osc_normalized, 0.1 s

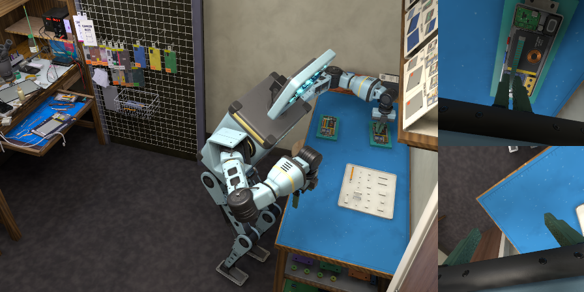R 389 -212 1057, 0 0 -100, 0 100 0, 110. L 419 584 917, 0 0 -100, 91 42 0, 8. Base. Camera 850 -1358 2329, -47 60 -65, 79 61 0

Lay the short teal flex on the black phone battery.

[0.000, 0.000, 0.000, 0.000, 0.000, 0.000, -1.00, 0.003, 0.033, -0.031, 0.000, 0.000, 0.000, 0.85, 0.000, 0.000, 0.000]
